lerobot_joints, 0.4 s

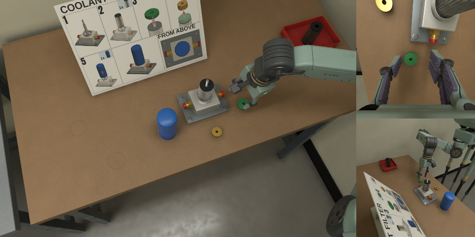R joints 42 104 -74 117 -76 91 -29, 643 159 76, 13 9 -99, 95 28 15, 58. Torso joints 605. Base. Camera 260 433 883, 38 -7 -92, -16 -99 1
{"j1.pos": 41.7, "j2.pos": 103.8, "j3.pos": -73.8, "j4.pos": 116.8, "j5.pos": -76.4, "j6.pos": 90.8, "j7.pos": -28.6, "grip.pos": 48, "t1.pos": 604.6, "forward.pos": 0.0, "left.pos": 0.0, "turn_left.pos": 0.0}

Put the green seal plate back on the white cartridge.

{"j1.pos": 39.2, "j2.pos": 102.8, "j3.pos": -76.2, "j4.pos": 111.1, "j5.pos": -72.9, "j6.pos": 97.8, "j7.pos": -48.8, "grip.pos": 48, "t1.pos": 604.7, "forward.pos": 0.1, "left.pos": 0.0, "turn_left.pos": 0.0}
